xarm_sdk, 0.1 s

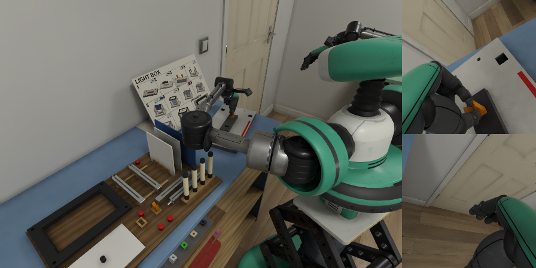R 445 -306 1132, 0 0 -100, 100 0 0, 96, tips 15 -12 123, 21 106 124, 4 106 125, -13 107 122, -28 104 102. L 569 43 949, 1 0 -100, -59 81 -1, 0, tips 17 -37 124, 16 -56 125, 6 -45 63, -10 -43 56, -22 -42 51. Base. Camera -211 638 1554, 70 -38 -60, -48 -88 -1
right.set_servo_cartesian([444.6, -305.7, 1132.1, 180.0, 0.0, 90.0])
right.set_gripper_position(850)
right.move_thumb(14.9, -11.9, 123.1)
right.move_index(21.1, 105.6, 124.2)
right.move_middle(3.9, 106.2, 125.3)
right.move_ring(-12.5, 106.7, 121.6)
right.move_little(-28.2, 104.4, 102.2)
left.set_servo_cartesian([569.5, 43.5, 949.4, -179.7, 0.2, -143.6])
left.set_gripper_position(0)
left.move_thumb(16.5, -37.4, 123.7)
left.move_index(16.0, -56.4, 124.9)
left.move_middle(6.5, -45.1, 63.1)
left.move_ring(-10.4, -42.8, 56.1)
left.move_little(-21.9, -42.0, 50.6)
base.move(0.0, 0.0, 0.0)

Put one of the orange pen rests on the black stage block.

right.set_servo_cartesian([445.5, -305.4, 1131.8, 180.0, 0.0, 90.0])
left.set_servo_cartesian([569.6, 44.4, 942.3, -180.0, 0.1, -143.6])
left.move_thumb(17.4, -51.4, 118.7)
left.move_index(18.8, -40.6, 118.4)
left.move_middle(6.4, -45.2, 63.0)
left.move_ring(-10.6, -43.1, 56.0)
left.move_little(-21.5, -42.1, 50.5)
base.move(0.1, 0.0, 0.0)
